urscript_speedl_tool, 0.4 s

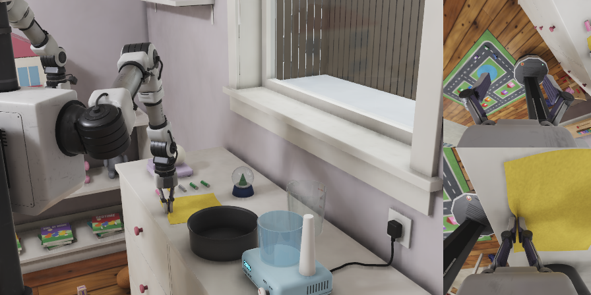R -201 764 1603, 1 100 0, 96 -1 28, 3. L -570 495 1770, 0 100 0, 93 0 -36, 96. Camera 1640, -1 33 94, 100 3 0

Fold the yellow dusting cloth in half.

speedl(in_tool([-0.001, 0.011, -0.004, 0.02, 0.00, 0.00]), a=5) # right
rq_move(244) # right
speedl(in_tool([0.000, -0.001, 0.000, 0.00, 0.00, 0.00]), a=5) # left
rq_move(0) # left
